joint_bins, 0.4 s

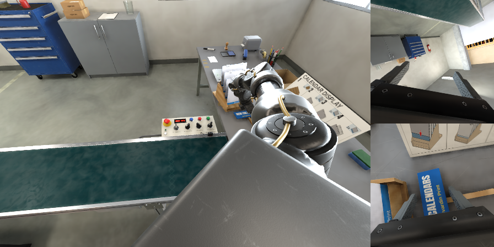R joints 66 65 -123 40 -55 2 23, 278 -855 12, -30 -43 -85, -82 57 0, 80. L joints 45 30 -36 135 -30 -100 45, 586 222 384, 96 15 -22, -2 85 52, 110. Torso joints 694. Base. Head -46 49. Camera 105 -57 688, 46 -47 -75, -72 -70 0

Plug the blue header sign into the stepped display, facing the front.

120 123 128 117 133 135 128 185 128 128 128 128 128 128 128 255 128 128 128 128 128 128
